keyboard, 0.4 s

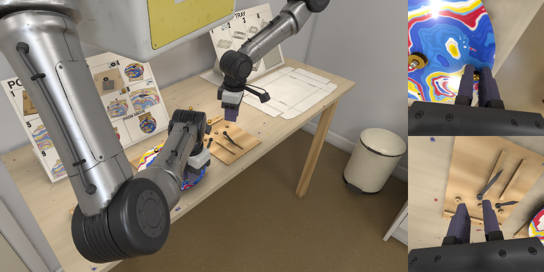R 98 531 770, 0 100 0, -29 0 -96, 22. L -29 578 542, 0 100 0, 80 0 -60, 12. Base. Camera 624, 1 63 78, 100 -1 0

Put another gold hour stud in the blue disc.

L> z15
